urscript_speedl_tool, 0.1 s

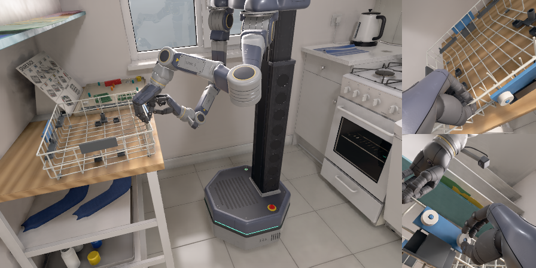R -243 418 982, -95 0 -31, 0 -100 0, 12, tips 14 35 123, 24 61 125, 6 62 125, -10 43 56, -22 42 51. L -228 400 838, 0 100 0, 95 0 30, 0, tips 16 -42 123, 18 -49 125, 4 -47 124, -12 -50 121, -26 -48 109. Base. Camera 1328, -3 50 87, 100 6 0

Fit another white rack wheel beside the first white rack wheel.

speedl(in_tool([0.002, -0.001, 0.011, 0.00, 0.00, 0.00]), a=5) # right
rq_move(255) # right
set_thumb([0.000, -0.014, 0.005]) # right
set_index([0.000, 0.000, 0.000]) # right
set_middle([0.000, 0.000, 0.000]) # right
set_ring([0.000, 0.000, 0.000]) # right
set_little([0.000, 0.000, 0.000]) # right
speedl(in_tool([0.000, 0.000, 0.000, 0.00, 0.00, 0.00]), a=5) # left
rq_move(255) # left
set_thumb([0.000, 0.000, 0.000]) # left
set_index([-0.004, 0.017, -0.012]) # left
set_middle([0.000, 0.000, 0.000]) # left
set_ring([0.000, 0.000, 0.000]) # left
set_little([0.000, 0.000, 0.000]) # left
set_base([0.000, 0.000, 0.00])
